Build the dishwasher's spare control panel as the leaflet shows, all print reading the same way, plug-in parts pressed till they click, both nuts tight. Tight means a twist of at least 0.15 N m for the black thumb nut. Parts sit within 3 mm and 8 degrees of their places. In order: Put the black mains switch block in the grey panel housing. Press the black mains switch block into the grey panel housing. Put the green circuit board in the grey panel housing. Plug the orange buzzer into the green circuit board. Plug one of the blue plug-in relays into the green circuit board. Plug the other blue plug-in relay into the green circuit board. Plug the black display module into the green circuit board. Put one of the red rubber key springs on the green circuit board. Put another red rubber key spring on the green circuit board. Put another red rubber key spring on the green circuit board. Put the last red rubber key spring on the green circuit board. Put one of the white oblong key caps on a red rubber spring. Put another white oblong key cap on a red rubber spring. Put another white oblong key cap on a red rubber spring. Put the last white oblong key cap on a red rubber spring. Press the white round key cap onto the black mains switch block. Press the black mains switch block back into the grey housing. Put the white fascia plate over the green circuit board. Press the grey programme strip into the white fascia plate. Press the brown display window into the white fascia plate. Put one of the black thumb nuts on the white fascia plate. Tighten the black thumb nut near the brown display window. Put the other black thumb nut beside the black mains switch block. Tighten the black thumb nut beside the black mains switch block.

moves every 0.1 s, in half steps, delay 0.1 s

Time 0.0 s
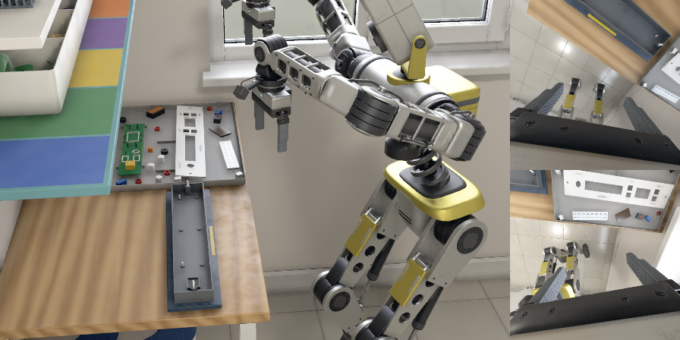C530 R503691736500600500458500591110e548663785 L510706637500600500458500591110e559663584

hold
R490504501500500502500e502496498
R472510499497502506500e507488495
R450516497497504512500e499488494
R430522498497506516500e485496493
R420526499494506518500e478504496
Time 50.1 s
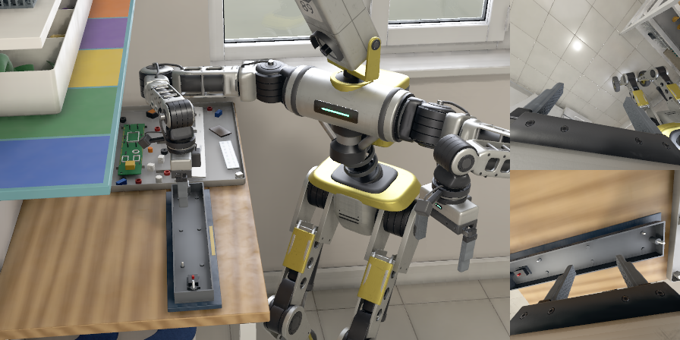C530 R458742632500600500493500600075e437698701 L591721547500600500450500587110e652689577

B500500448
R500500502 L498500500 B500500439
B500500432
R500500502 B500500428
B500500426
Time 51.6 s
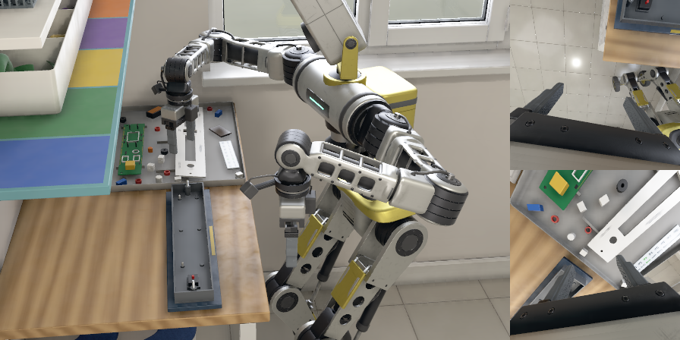C530 R452742695500600500546500589075e470698764 L520721552501600500503500600110e588689545

R500500500
hold
hold
R485502511500494500500
R468504523500488500505
R449508535500484500500
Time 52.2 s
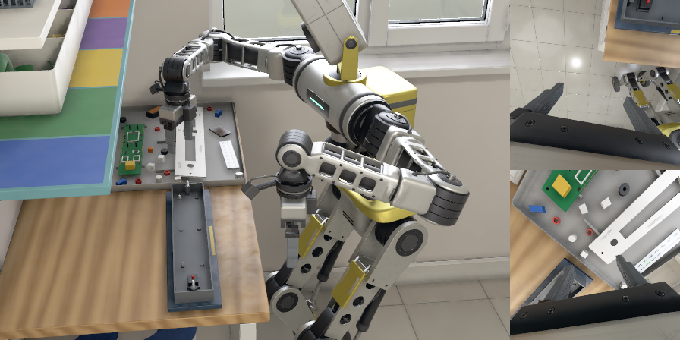C530 R448743697500600500542500591079e471698765 L519721552500600500503500600110e588689545

R436510546500478500500
R427508550500476500500
R423504547500476500500
R423506549500476500500
R423508551500474502500
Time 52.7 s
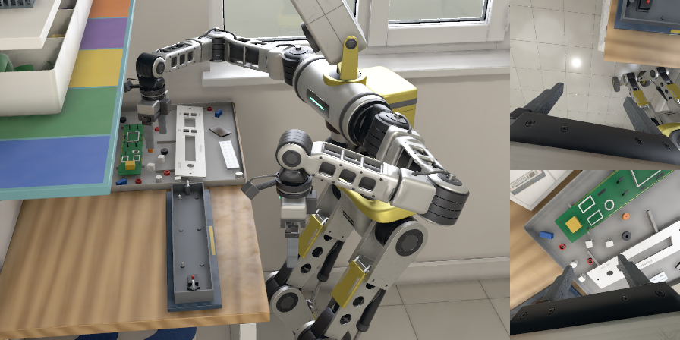C530 R431744709501600500524500597080e473699767 L519721552500600500503500600110e588689545

R423508553502474502500
R427506550502476500500
R442506539500480500500
R459504528500486502500
R479502514502492502500
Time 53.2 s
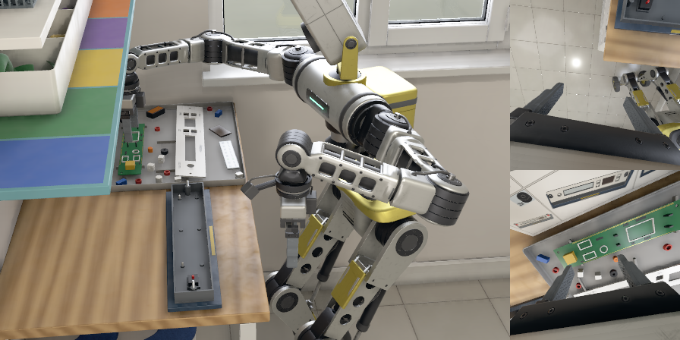C530 R413746722501600499503500600080e471699764 L519721552500600500503500600110e588689545

R491500505
hold
hold
hold
R498504518500498500500
R496508540500496500500e514494519
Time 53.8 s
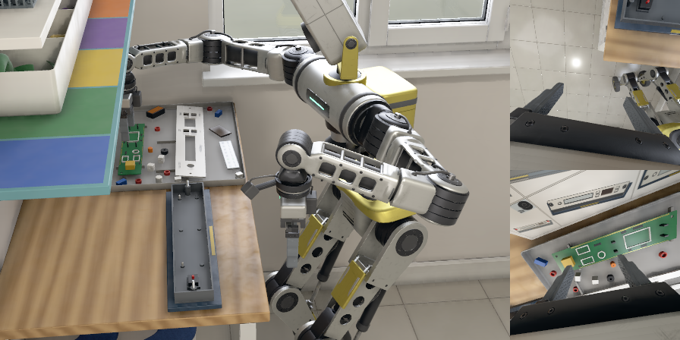C530 R411747723500600500501500600080e470699763 L519721552500600500503500600110e588689545

R496512564500494500500
R497516580498492500500
R496522586500492500500
R494522584500492500500
R496516570500492500500
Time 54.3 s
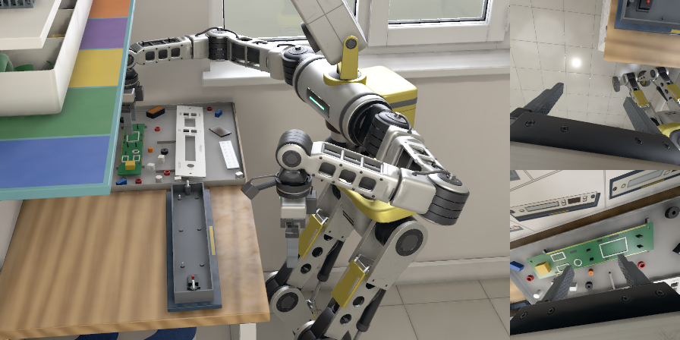C530 R410751743500600500494500600080e477699771 L519721552500600500503500600110e588689545

R497510552500494500500
R497504528
hold
hold
hold
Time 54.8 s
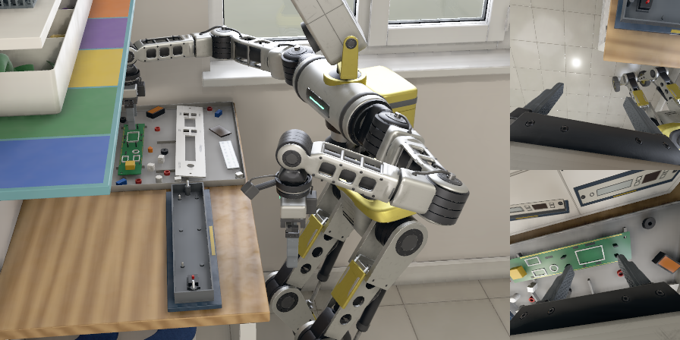C530 R409753752500600500491500600080e478699773 L519721552500600500503500600110e588689545

hold
R498510496500500500503
R499522492500500500493
R499532492
R499536490500498502500
R501534492
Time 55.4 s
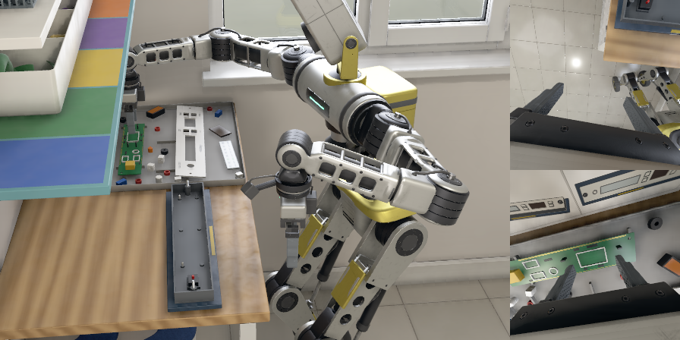C530 R409757751500600500491500600073e478701772 L519721552500600500503500600110e588689545

R501526494
R498516496
R498510496500500500503
R500508498
R500508500
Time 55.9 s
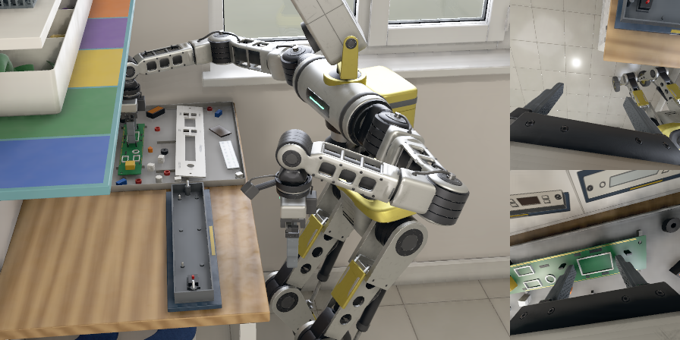C530 R409763749500600500490500599073e477702772 L519721552500600500503500600110e588689545

R498506502500500500495
hold
R500500500
R500500500500500500505
hold
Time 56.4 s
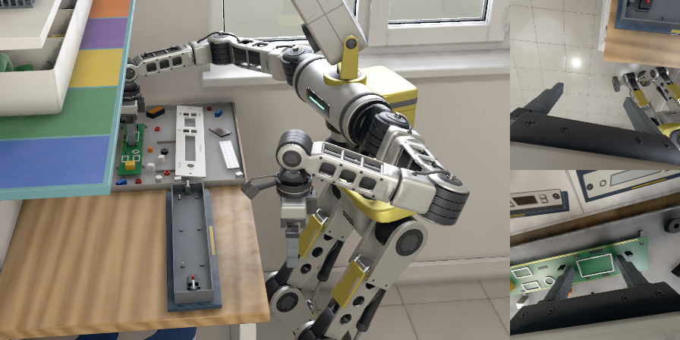C530 R409764749500600500490500599076e477703772 L519721552500600500503500600110e588689545

hold
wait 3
R502502500500500500460
R502502500500500500460
R500502500500500500460
R500502500500500500490
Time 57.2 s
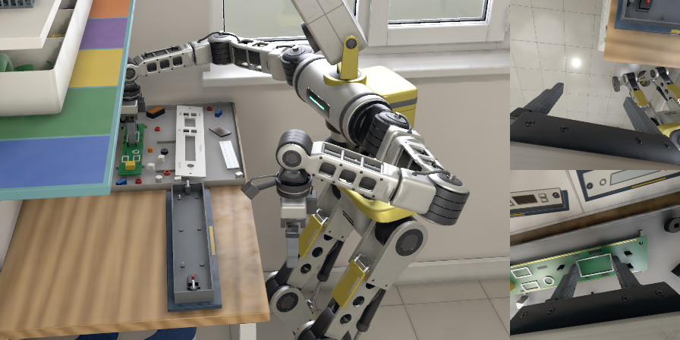C530 R409764749500600500490500599060e477703772 L520721552500600500503500600110e588689545

R500502500500500500490
R500502500500500500490
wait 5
R500498502
R500494502
R500488500
R500482500
R500478500
R500474500
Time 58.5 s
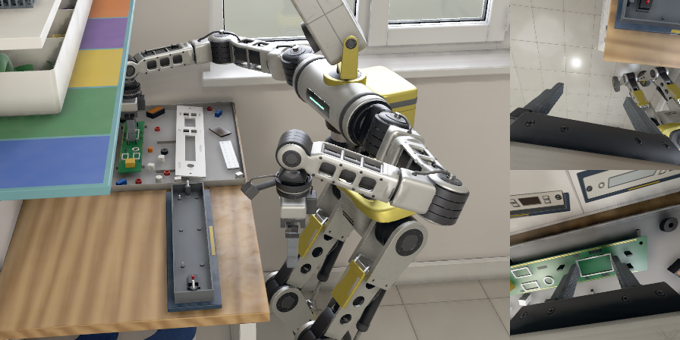C530 R409761750500600500490500599060e478702772 L519721552500600500503500600110e588689545

R504470500
R510466501
R516464501
R520468504
R514480503
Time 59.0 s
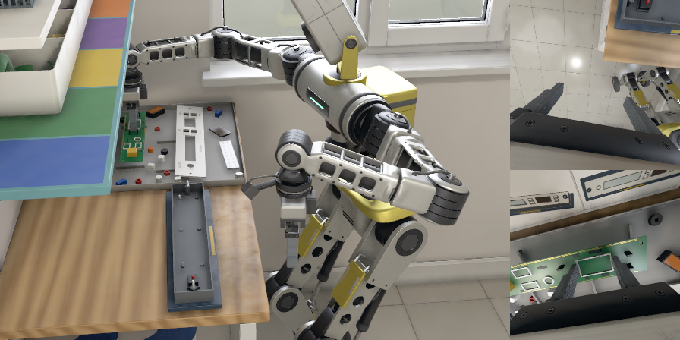C530 R412752750499600500490500599060e480700775 L519721552500600500503500600110e588689545

R504494500
hold
hold
hold
R509496485
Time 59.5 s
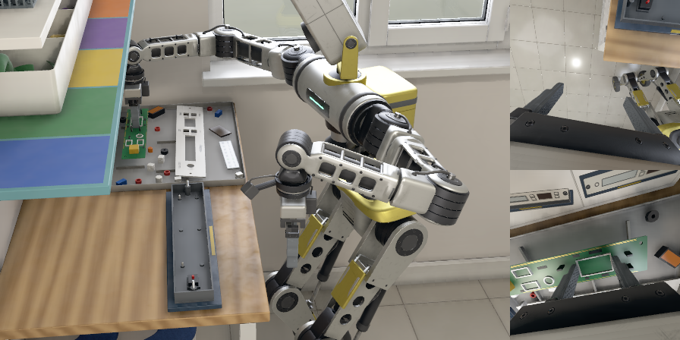C530 R413752750500600500490500599060e480699775 L519721552500600500503500600110e588689545

R519492466e504492504
R529484446e502490502
R536480433
R537482425
R537484423498500498500
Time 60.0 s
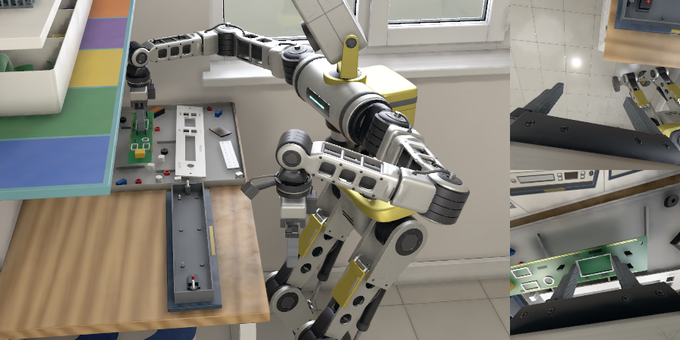C530 R419748737499600501490499600060e481698776 L519721552500600500503500600110e588688545

R537488421
R537492419
R535498419
R533504419e474500474
R535504421
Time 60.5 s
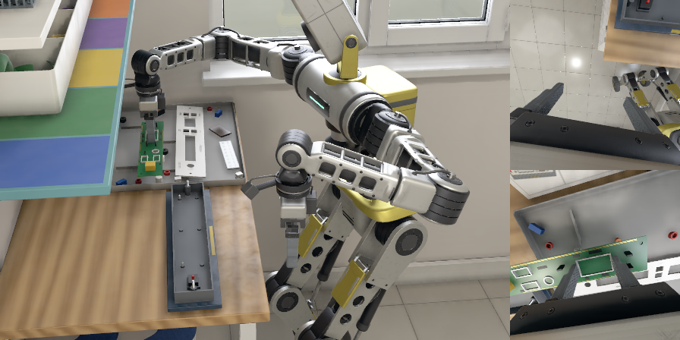C530 R430747713500600500490500600060e475699769 L519721552500600500503500600110e588689545

R535500421
R535500419
R533502419
R534500417
R536500413
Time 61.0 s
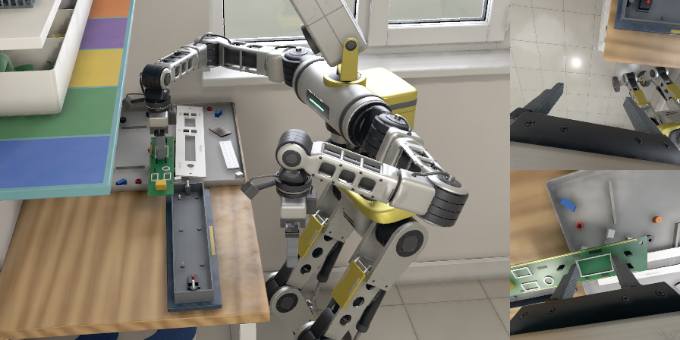C530 R439747691500600500490500600060e466700757 L519721552500600500503500600110e587690545

R536500411
R534500413
R534500417e476498432
R535500419e480496430
R535500419e484500430
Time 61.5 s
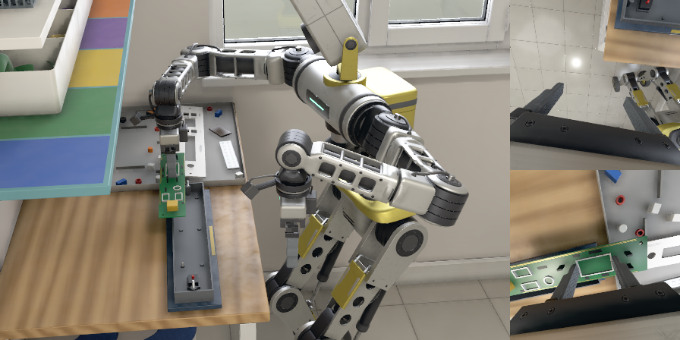C530 R448747670500600500490500600060e460701742 L519721552500600500503500600110e587689545

R535504421e487504424
R533504421e491502423
R533498421
R528496432498498502500
R520500452
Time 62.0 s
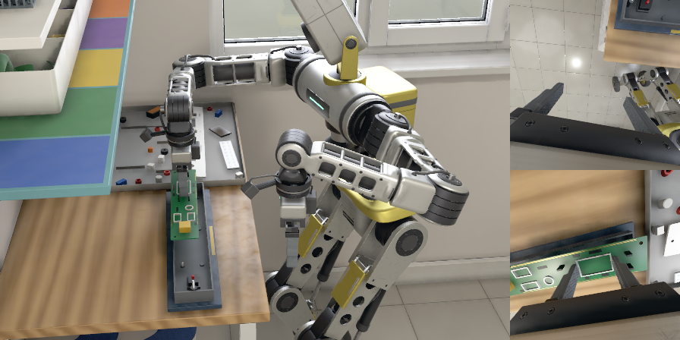C530 R457748648500600500490500599060e457701722 L519721552500600500503500600110e588689545

R510498475
R503498492
hold
hold
hold
R500504500
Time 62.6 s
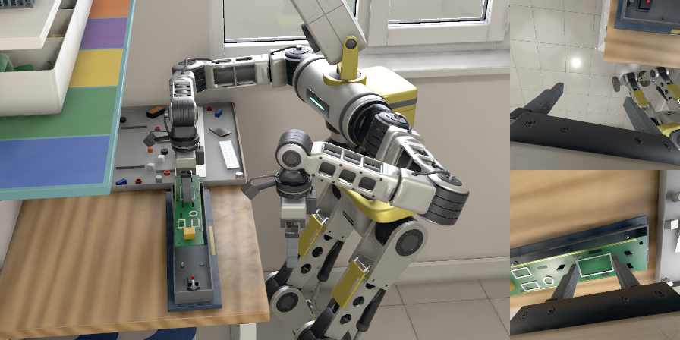C530 R459748643499600500489500599060e457701715 L519721552500600500503500600110e588689545

R502510502
R502518502
R502522500500498500500
R502524498
R500524498
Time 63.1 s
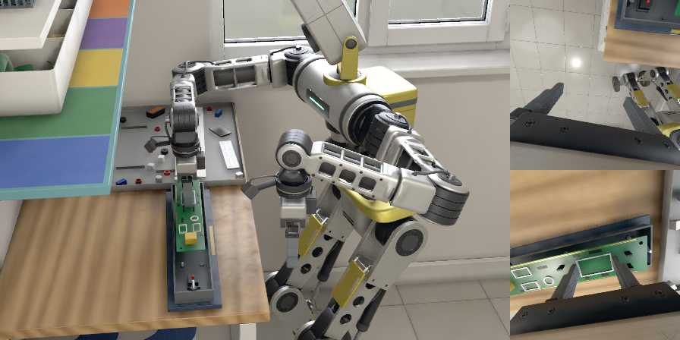C530 R459752644499600500488500599060e457703715 L519721552500600500503500600110e588689545

R500524500
R500524500
R500520500
R500516498
hold
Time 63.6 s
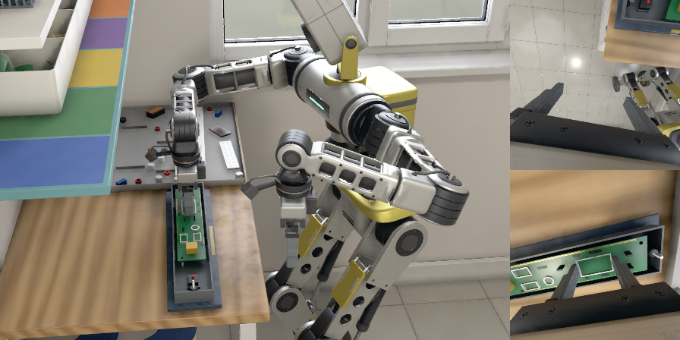C530 R459758643499600500488500599060e457706715 L519721552500600500503500600110e588689545

hold
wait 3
R500500500
R498502498498498500500
R500504498
R500502500
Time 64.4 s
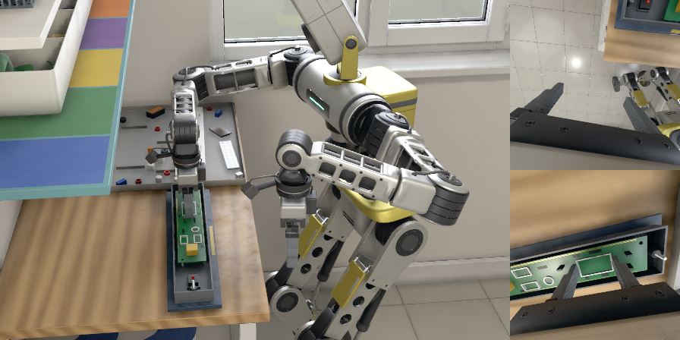C530 R459759643499600499488500599060e458707715 L519721552500600500503500600110e588689545

hold
R500500500
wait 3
R500502500
hold
R500504500
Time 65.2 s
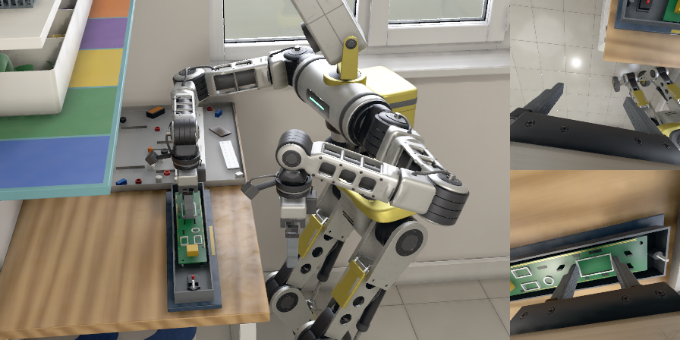C530 R459760643499600499488500599060e458707715 L519721552500600500503500600110e588689545

hold
R500504500
R500506500
hold
hold
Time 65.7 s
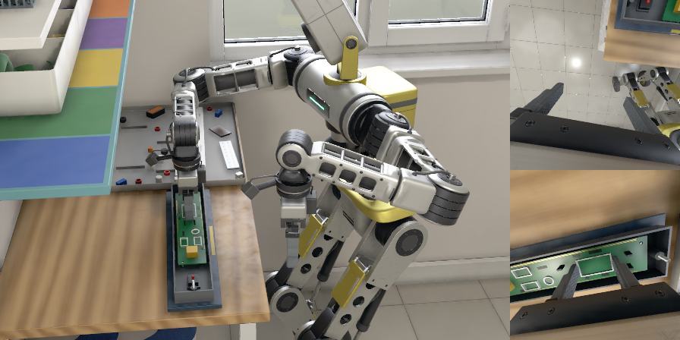C530 R459761643499600499488501599060e458708715 L519721552500600500503500600110e588689545

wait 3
R500502500
R500504500
R500506498
R500506500
R500504500
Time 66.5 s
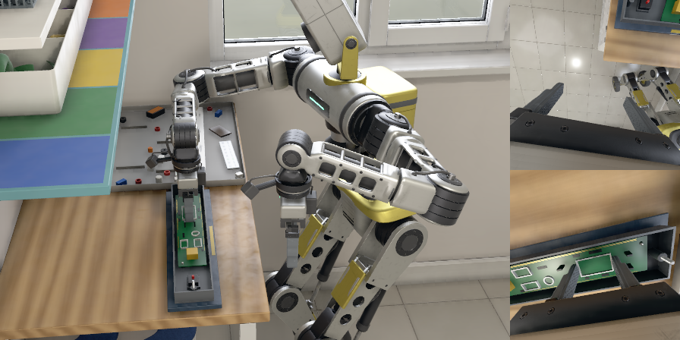C530 R459762643499600499488500599060e458709715 L519721552500600500503500600110e588689545

R500504500
R500506500
hold
hold
hold
hold
R500508500
R500510500
R500514500
R498516500
R500518500
R500520500
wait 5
R500516502
R500512502
R500506502
R500500502
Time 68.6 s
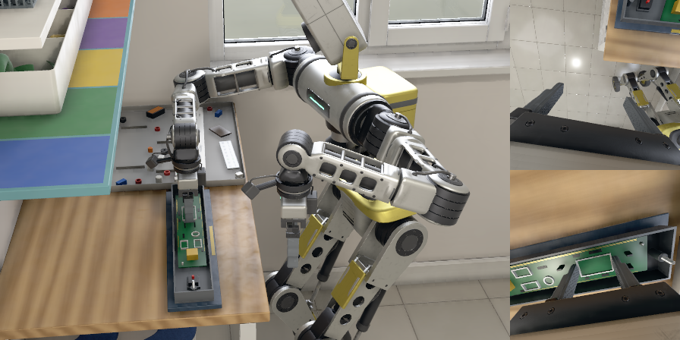C530 R459762643499600500488500599060e458709715 L520721552500600500503500600110e588689545

R500498502
hold
hold
R500498500500498500509
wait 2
R500496502
R500494502
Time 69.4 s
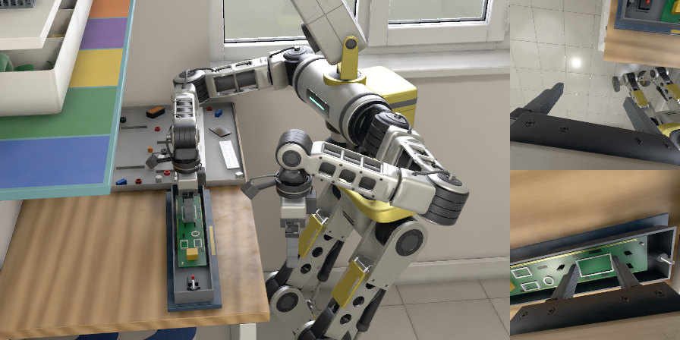C530 R459762643499600500488500599060e458709715 L519721552500600500503500600110e588689545

R500492502
hold
R500498502500500500509
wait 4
R500502500
R500506500
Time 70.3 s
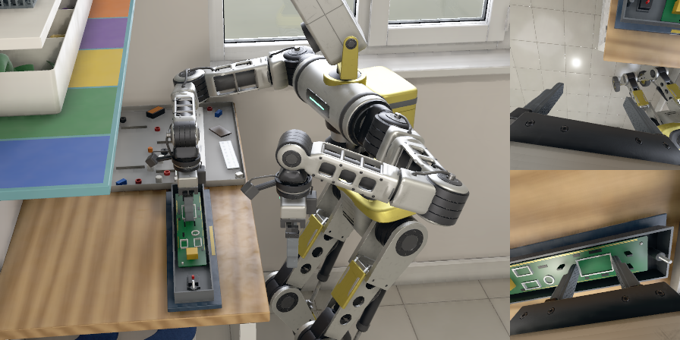C530 R459761643499600500488500599061e458708715 L519721552500600500503500600110e588689545

R500508500e500496502
R500506502
R500506502
hold
hold
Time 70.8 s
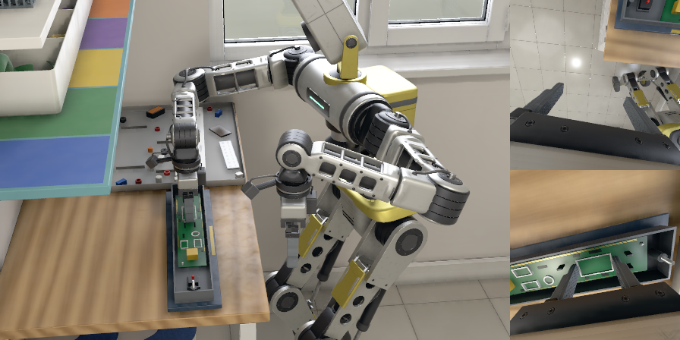C530 R459762643499600499488501599061e458708716 L520721552500600500503500600110e588689545

hold
R498504502500500500515
R498502502500500500510
R500500502
R500496500
R500486500
R500476500
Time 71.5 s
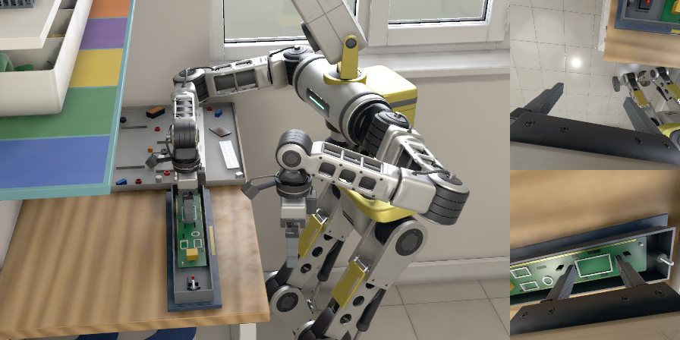C530 R459761643500600500488500599071e458707716 L519721552500600500503500600110e588689545

R500466496
R501460494500500500489
R502458496
R504462500500500500490
R502470502
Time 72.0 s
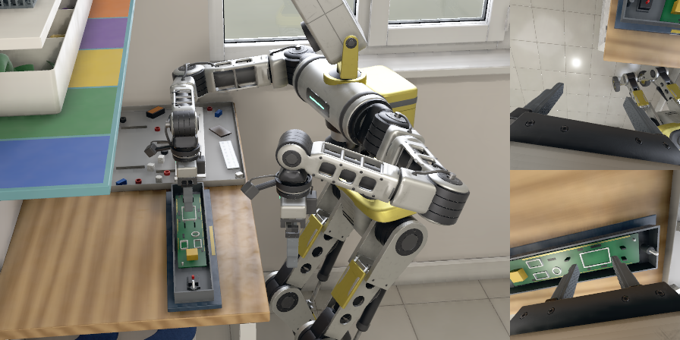C530 R459753643499600499488501599060e457704715 L519721552500600500503500600110e588689545

R500478502
R500488502
R500496500
hold
hold
hold
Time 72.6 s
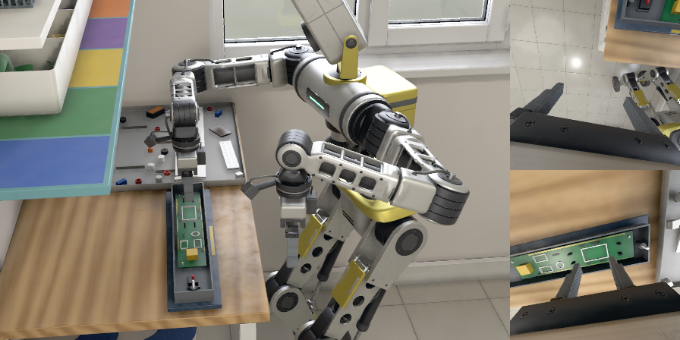C530 R460748643499600499488501599050e457701715 L519721552500600500503500600110e588689545

R492500519500502500503
R484498541500502500495
R480494562
R477492574500500498497
R472492582502502498500e507490581
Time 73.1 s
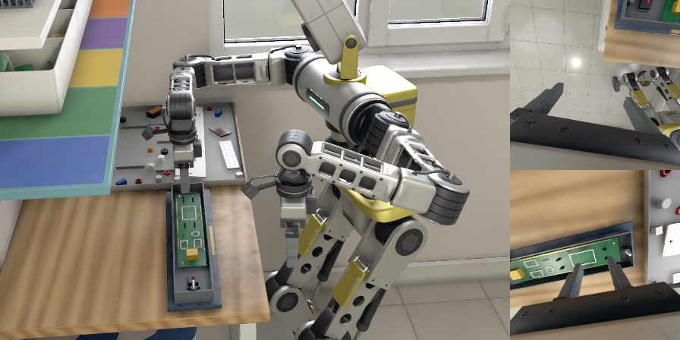C530 R456747653499600499489501599042e457702723 L519721552500600500503500600110e588689545

R468494585502502500497
R468496585
R470502586
R468504585500502498500
R466508583500502498497
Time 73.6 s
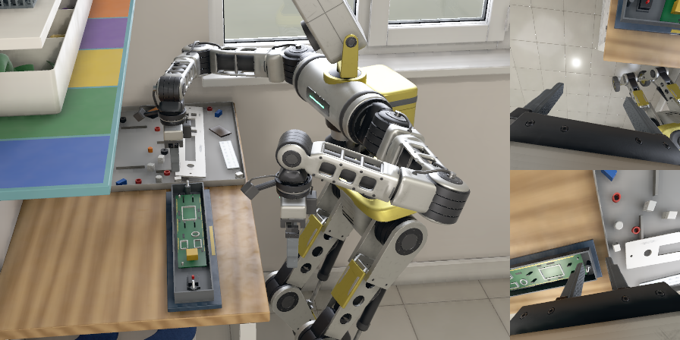C530 R448746676500600500490500599039e461700745 L519721552500600500503500600110e588688545

R464506583502502500507
R460504583
R458506585
R458508585500500500496
R460508583
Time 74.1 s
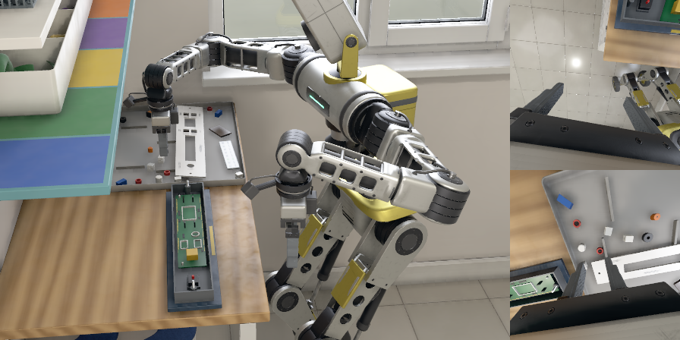C530 R437748702500600500491500600036e471700765 L519721552500600500503500600110e588688545

R465510579500502500494
R465512577
R465514577
R471528576
R475542572
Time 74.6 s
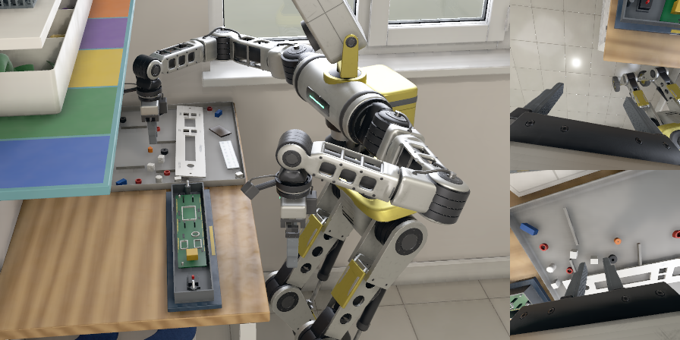C530 R428752723500600499492501600030e479700774 L519721552500600500503500600110e588688545

R478540560
R484530543
R492516523
hold
hold
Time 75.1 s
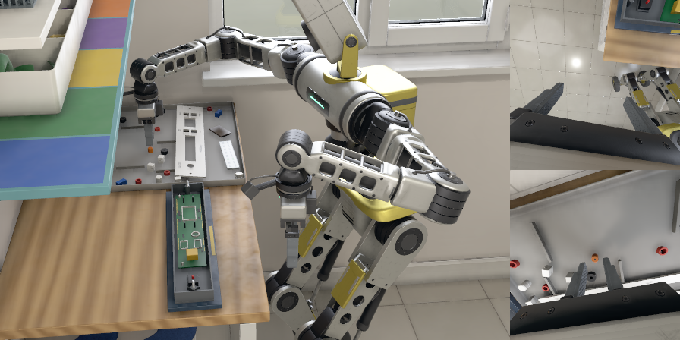C530 R424759733500600500492500600030e482701776 L519721552500600500503500600110e588688545

hold
hold
R498514500500500500503
R498528500500500500496
R500534500
R500528500
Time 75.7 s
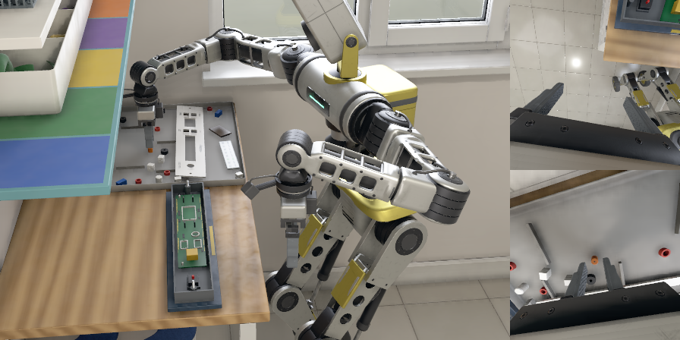C530 R424763733500600500492500600030e481702776 L519721552500600500503500600110e588688545

R500516500500500500506
hold
R500500500
R500500500500500500474
hold
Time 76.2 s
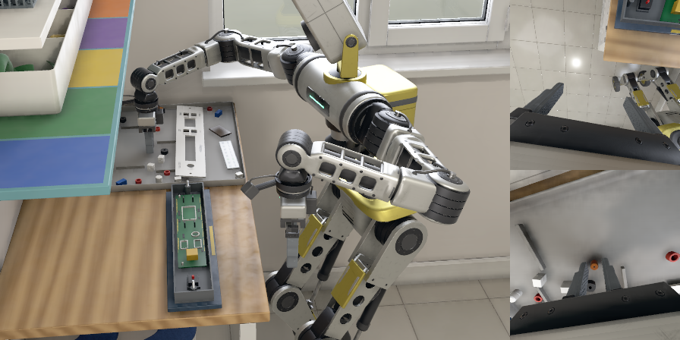C530 R424766733500600500492500600026e481702776 L519721552500600500503500600110e588688545

hold
hold
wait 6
R502482498
R507460495
R511438487
